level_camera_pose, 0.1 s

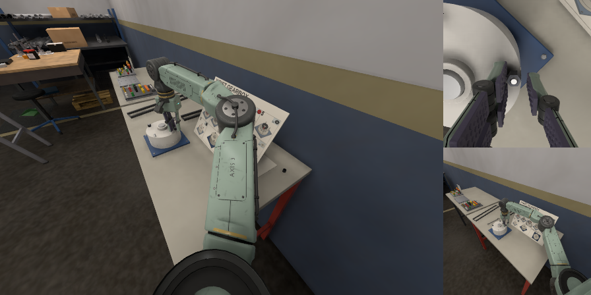R -216 394 580, 1 100 1, 96 0 -27, 21. Base. Head -8 42. Camera 489, 0 67 74, 100 0 0
R446599395501600501596500473021 B500500500 E500500

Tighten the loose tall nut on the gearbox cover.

R447599395500600500596500528021
